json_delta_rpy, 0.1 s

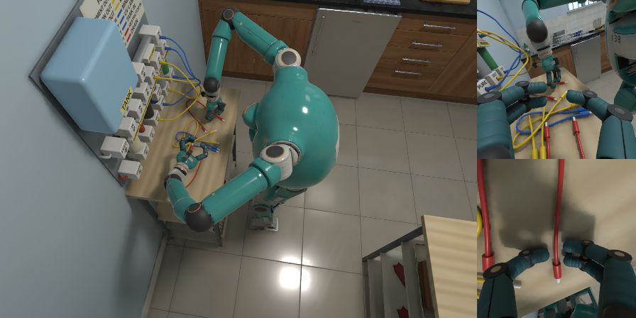R 354 -171 852, -1 -3 -100, -50 -87 3, 18, tips 0 -18 130, 12 17 131, -12 17 130. L 376 74 989, -21 -97 -12, -91 24 -33, 26, tips 0 22 130, 12 -21 130, -12 -21 130. Base. Camera 94 749 2109, 7 -48 -88, -99 -15 0

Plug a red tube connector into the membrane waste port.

{"right": {"grip": 0.10, "thumb": {"thumb_x": 0.0, "thumb_y": 4.9, "thumb_z": 0.0}, "index": {"index_x": 0.0, "index_y": -5.6, "index_z": 0.0}, "middle": {"middle_x": 0.0, "middle_y": -3.8, "middle_z": 0.0}}}
